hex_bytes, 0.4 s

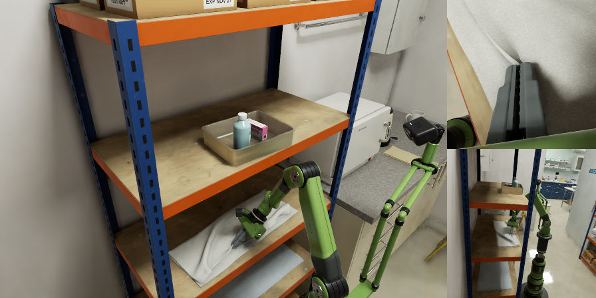R 32 913 828, -62 74 -26, -43 -4 90, 2. Camera 1875, 0 50 86, 100 1 0

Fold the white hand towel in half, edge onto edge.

8968347527DA852896FFF
